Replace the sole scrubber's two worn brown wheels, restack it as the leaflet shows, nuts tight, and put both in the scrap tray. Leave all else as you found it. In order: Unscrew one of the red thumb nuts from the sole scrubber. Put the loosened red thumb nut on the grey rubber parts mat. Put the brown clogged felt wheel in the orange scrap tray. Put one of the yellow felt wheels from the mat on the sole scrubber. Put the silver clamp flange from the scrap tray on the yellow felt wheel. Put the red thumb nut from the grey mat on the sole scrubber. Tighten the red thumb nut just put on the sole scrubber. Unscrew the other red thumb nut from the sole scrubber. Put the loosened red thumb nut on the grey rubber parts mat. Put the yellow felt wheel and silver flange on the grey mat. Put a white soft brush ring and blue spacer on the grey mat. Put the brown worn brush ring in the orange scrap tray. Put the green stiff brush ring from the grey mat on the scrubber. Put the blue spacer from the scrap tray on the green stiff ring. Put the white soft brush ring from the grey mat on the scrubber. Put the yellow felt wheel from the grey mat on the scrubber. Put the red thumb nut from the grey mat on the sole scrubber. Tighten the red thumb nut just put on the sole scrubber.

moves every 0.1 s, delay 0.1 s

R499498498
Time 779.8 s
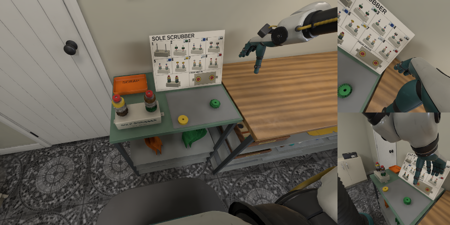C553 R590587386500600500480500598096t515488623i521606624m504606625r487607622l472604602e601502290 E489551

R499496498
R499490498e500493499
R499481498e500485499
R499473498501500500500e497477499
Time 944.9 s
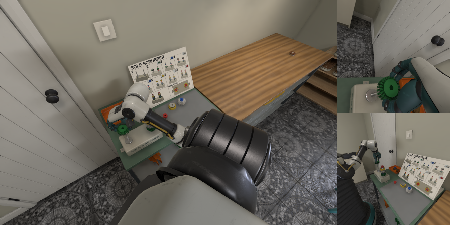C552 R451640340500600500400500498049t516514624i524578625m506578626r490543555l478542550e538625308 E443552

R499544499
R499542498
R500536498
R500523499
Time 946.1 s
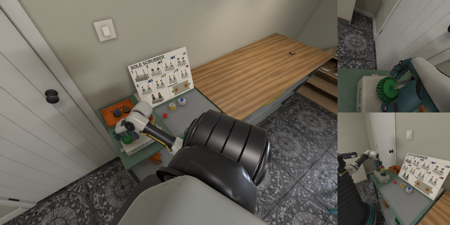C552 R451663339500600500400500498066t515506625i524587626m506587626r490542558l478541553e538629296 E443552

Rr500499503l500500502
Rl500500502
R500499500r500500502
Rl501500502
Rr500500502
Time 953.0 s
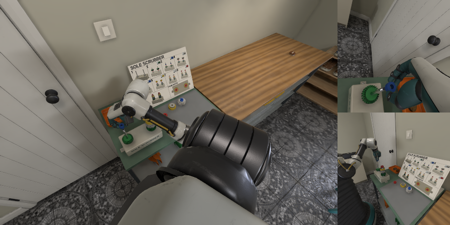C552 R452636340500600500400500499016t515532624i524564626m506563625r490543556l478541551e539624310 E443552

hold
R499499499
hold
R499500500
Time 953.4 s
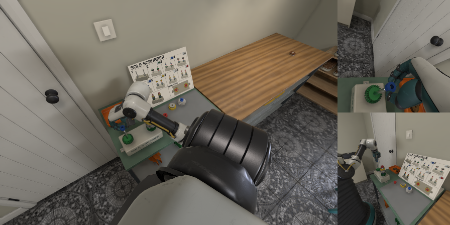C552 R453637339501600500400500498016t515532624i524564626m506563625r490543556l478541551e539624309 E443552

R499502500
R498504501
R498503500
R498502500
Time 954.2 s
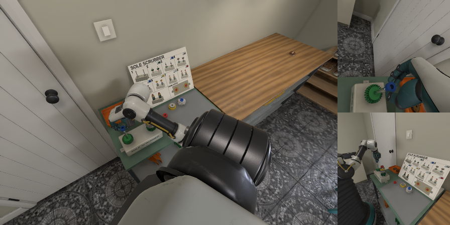C552 R452639340500600500400500498016t515532624i524564626m506563625r490543556l478541551e539624308 E443552

hold
R499499499
hold
hold
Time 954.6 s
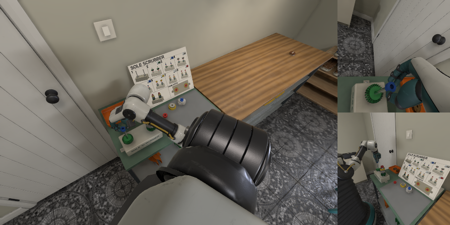C552 R452640340501600500400500498016t515532624i524564626m506563625r490543556l478541551e539625308 E443552

Rt502508498
hold
R498499499
hold
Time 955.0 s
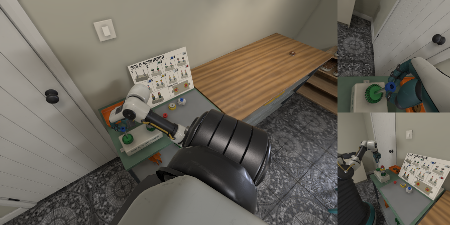C552 R452640340501600500400501498016t516532624i524564626m506563625r490543556l478541551e539625308 E443552

hold
hold
R499516500
R500533500
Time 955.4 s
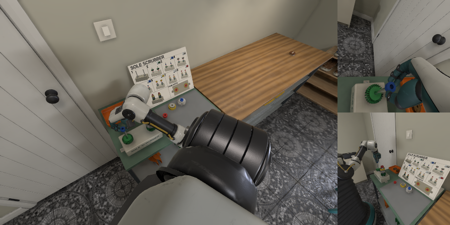C552 R452640340501600500400501498016t516532624i524564626m506563624r490543556l478541551e538625307 E443552

R501545499
R501544498t500508498m500499500
R501530498
R500515499t500506499i500496499
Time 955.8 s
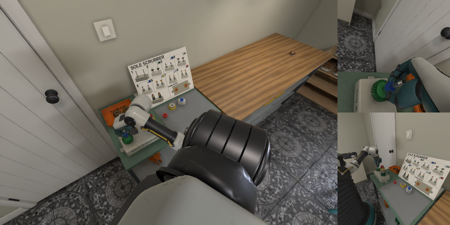C552 R452655340501600499400501498016t516532624i524564626m506563624r490543556l478541551e539628300 E443552

R499504499t501502500i500498500m500499500
R499502499t501499500i500501500m500501500
Rt501497500i499503500m500503500
Rt500495500i499505500m500505500
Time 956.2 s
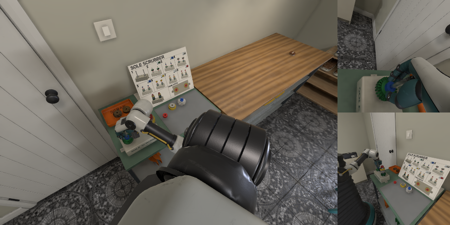C552 R452660340500600500400500498018t516531625i524565626m506563625r490543556l478541551e539628298 E443552

Rt500489500i500509500m500509500r500498504l500500503
Ri500506499m500507500r500499503l500499503
Rt499495499r500498506l501498506
R500498499t499499500r500499504
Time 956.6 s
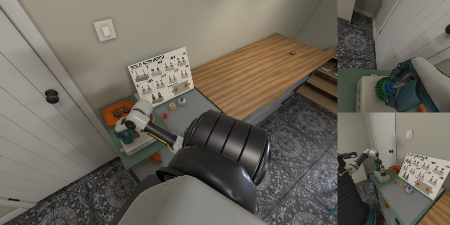C552 R452660340500600500400500498036t516522625i524573626m506572625r490542559l478541553e539628298 E443552

R500485499r500500504l500500503
R499468498r500500502l500500502
R499452498r500500502
R500445498t500496500i500503501m500504501r500500502
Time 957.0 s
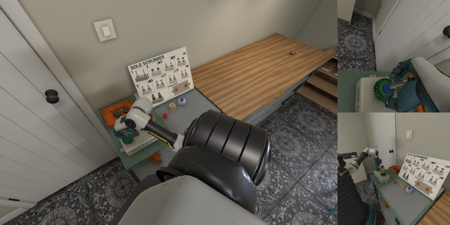C552 R452654339500600500400500498038t515521625i523574625m507573625r490541564l478540558e540627300 E443552

R500448501500504500500r500500502l500500501
R500456503500510500500i500502500m500503500r500499501
R503466508500514500500t500494500i500506500m500506500
R507475513500515500500t500498500i500502500m500502500
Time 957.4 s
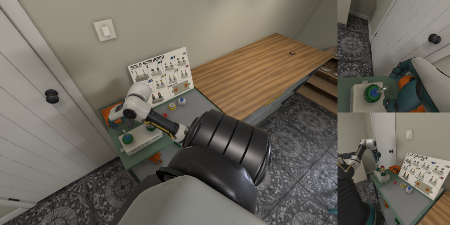C552 R453635340500600500400500504044t515517625i523576626m507577626r490541566l478539559e539624309 E443552

R512484519500517500500t500490500i500509500m500509500
R515491524499519500500t500497500i500502500m500502500
R518496527500520500500t500492500i500508500m500508500
R518501527500520500500
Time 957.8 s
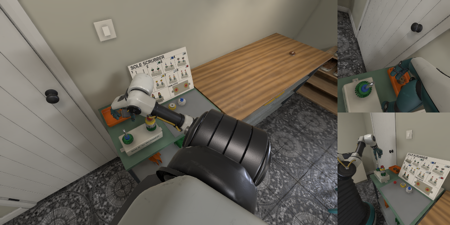C552 R457628347500600500404500528059t515510625i523584626m507584626r490540566l478539559e547617319 E443552

R517504526500519500500
R517507527500520500500
R517507527500520500500
R517508527500520499500
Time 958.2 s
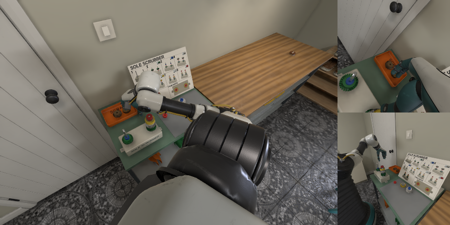C552 R464629359500600499415500553069t515505625i523589626m507589626r490540566l478539559e560605326 E443552

R517507528501520499500
R517508529501520500500
R517508528501520500500
R517508527500520500500
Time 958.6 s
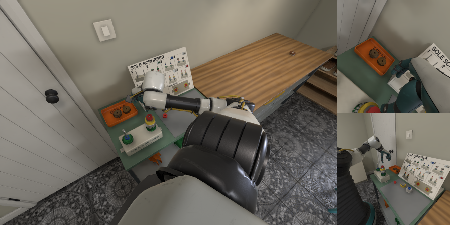C552 R472633370500600499433500574069t515505625i523589626m507589626r490540566l478539559e566597330 E443552

R517508527500520500500
R517507527500520499500
R518508527500520499500
R519508526501520500500
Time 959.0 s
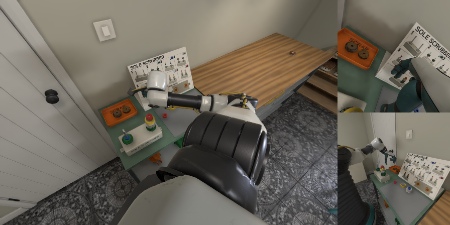C552 R479636382500600499456501590069t515505625i523589626m507589626r490540566l478539559e566595331 E443552

R521509525501520500500
R522510524501520499500
R522511523500520499500
R522512523500520500500
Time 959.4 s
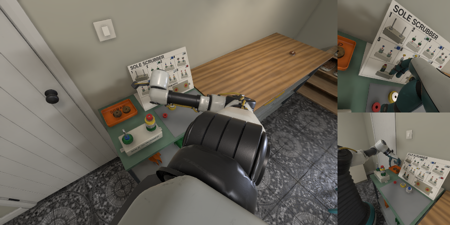C552 R487640392500600499482500598069t515505625i523589626m507589626r490540566l478539559e565596331 E443552

R523512522500520500500
R524511520501520499500
R529514521501516499500
R535518523500511500500
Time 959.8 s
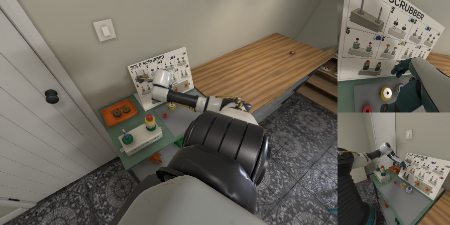C552 R497646402499600499510501599069t515505625i523589626m507589626r490540566l478539559e562599330 E443552

R542520527500506500500
R544522527
R544525526
R541527522
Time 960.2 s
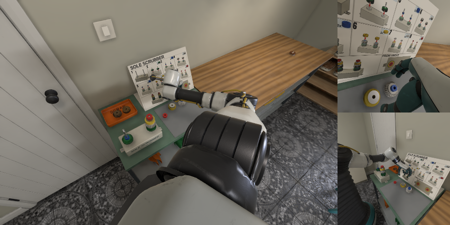C552 R513654412500600499521501598069t515505625i523589626m507589626r490540566l478539559e567592332 E443552

R532528516
R520528509
R507520503
R501509500
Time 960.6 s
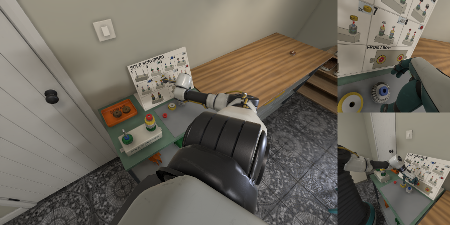C552 R526666419499600499521501598069t515505625i523589626m507589626r490540566l478539559e566595330 E443552

hold
hold
hold
hold
hold
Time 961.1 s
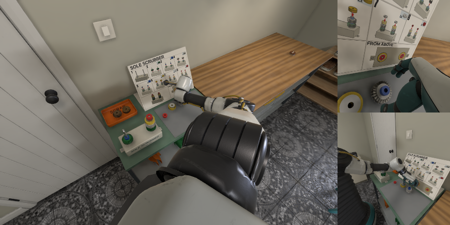C552 R526669420500600499521501598069t515505625i523589626m507589626r490540566l478539559e565598329 E443552

R500497499
hold
hold
hold
R499518500
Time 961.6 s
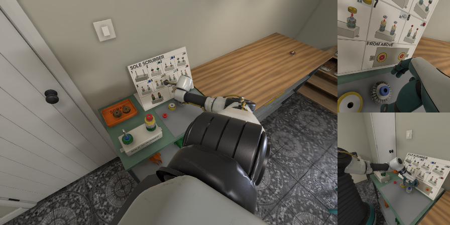C552 R527668420499600499521501598069t515505625i523589626m507589626r490540566l478539559e565597329 E443552

R499536499t500504500i500497500m500495500
R497535498
R498518498t500509500i500492500m500490500
R499506499t500510500i500490500m500495500
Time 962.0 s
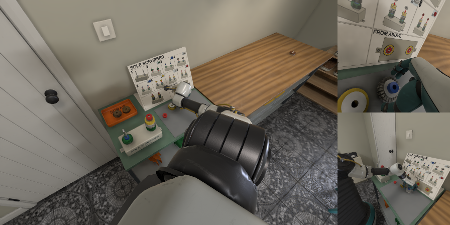C552 R526679420499600499521501598062t515508625i523586626m507584626r490540566l478539559e558606326 E443552

Rt500503500m500495500
R500500499t500498500m500496500
Rt500502499i500500499m500497499
Rt501509499i500499499m500497499r500501498l501500498
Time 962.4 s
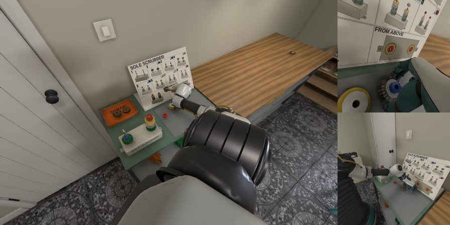C552 R527681420500600499520501598052t515511625i524578626m507578626r490540566l478539559e556607326 E443552

Rt501513499i500497500m500496499r500500497
Rt500511499i500496500r500500497l501500497
R500489499t500512499i499493500m500493499r500500497
R500473500i499493499m500492499r500500497l500500498
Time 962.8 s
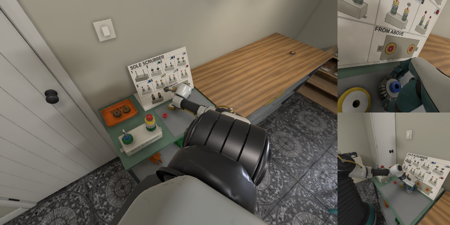C552 R527681420500600499521501598049t515514624i524578626m507579625r490540563l479540557e556607326 E443552

R496459497r500500497l500500498
R488452492r500500497l500501498
R477455485
R466460480i500495499r500501497l500501498
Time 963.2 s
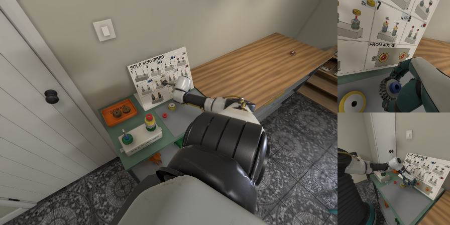C552 R524665418500600500521500598049t515514625i523577625m507578626r490540559l479540554e565598329 E443552

R458466476
R454469475
R455472474500498500500t501513498r499501499l500501498
R459476473500493500500
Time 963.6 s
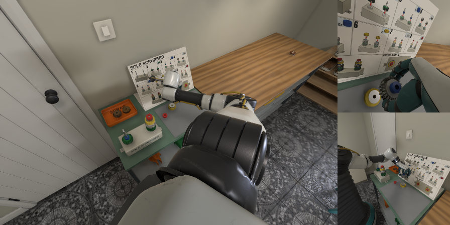C552 R508653409500600500520500598049t515514625i524577625m507578626r490541557l478541552e566595331 E443552

R465479474500488500500
R470481476499484500500r500502499
R474484477499481500500
R475486477500480500500
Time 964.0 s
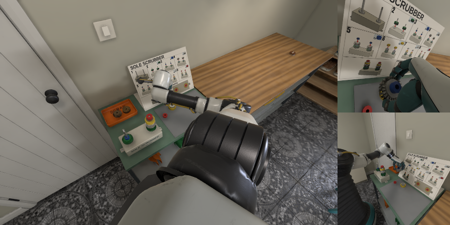C552 R495645399500600500503500600048t515514624i524577625m507578626r490543556l478542551e562600330 E443552

R476486476500479500500
R476485474500480500500
R476486473499480500500
R476487472499480500500
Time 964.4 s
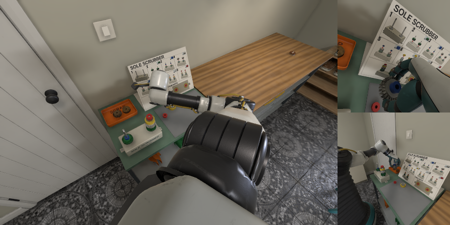C552 R485639389500600500475500597048t515514624i524577625m507578626r490543556l478542551e565597330 E443552

R477488472500479500500
R478489472500479500500
R480491472500480500500
R480490472499480501500
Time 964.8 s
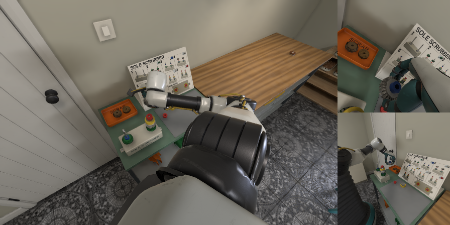C552 R477635379501600500449500586048t515514624i524577625m507578626r490543556l478542551e566596330 E443552

R480490472499480501500
R480489472500480500500
R478489471500480500500
R478489470500480500500
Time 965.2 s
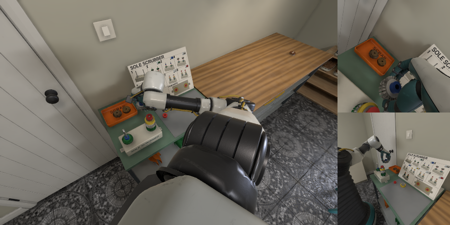C552 R470632367500600500427500568048t515514624i524577625m507578626r490543556l478542551e565597330 E443552

R479489470500480500500
R479490470500480500500
R479491470499480500500
R480493470499480500500
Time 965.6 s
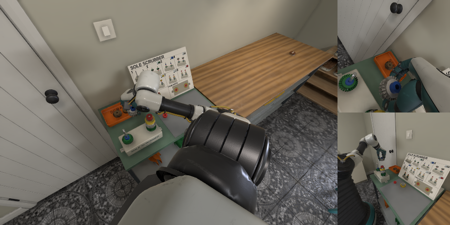C552 R462628356500600500411500546048t515514624i524577625m507578626r490543556l478542551e557608325 E443552

R480496470500481500500
R479501470500481500500
R481507473500481500500
R485514479500482500500
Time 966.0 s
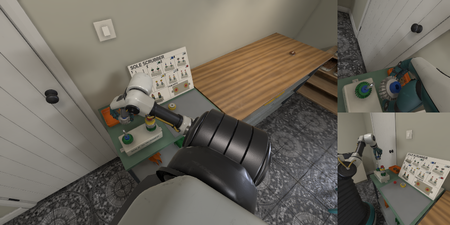C552 R455627344500600500402500520048t515514624i524577625m507578626r490543556l478542551e543619316 E443552

R491519486500485500500
R495519492500488500500
R498515496500491500500
hold
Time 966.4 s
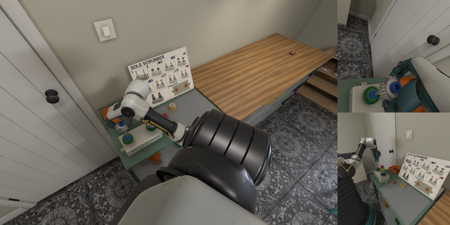C552 R452635339500600500400500500048t515514624i524577625m507578626r490543556l478542551e537624309 E443552

R499501499
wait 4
R499499498
hold
hold
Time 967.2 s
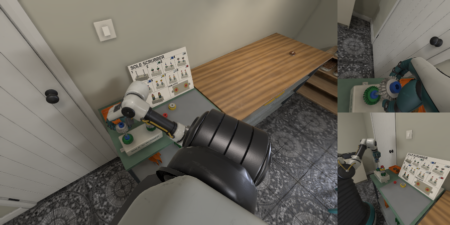C552 R451636339500600500400500498048t515514624i524577625m507578626r490543556l478542551e538624309 E443552

R499499499
hold
hold
R500500498502500500500
R500502498504500500500
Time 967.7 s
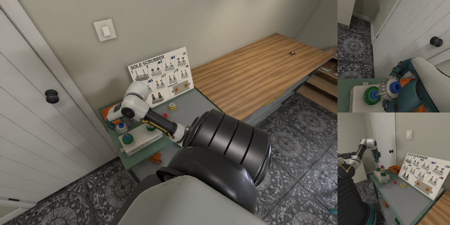C552 R451636339500600500400500498048t515514624i524577625m507578626r490543556l478542551e537625308 E443552

R499502498
R499502498
R499501499
R499502499
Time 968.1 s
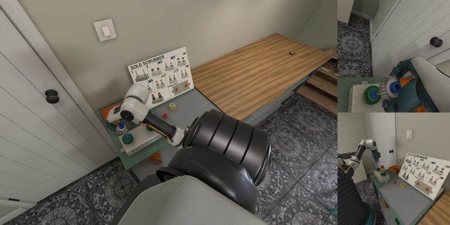C552 R451638339500600503400500498048t515514624i524577625m507578626r490543556l478542551e536626305 E443552

R499502500
R499503499
R500502499
hold
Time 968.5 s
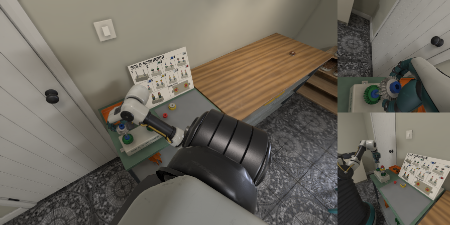C552 R451639339500600503400500498048t515514624i524577625m507578626r490543556l478542551e537626305 E443552

hold
hold
R499504499
R499509499
R499510498
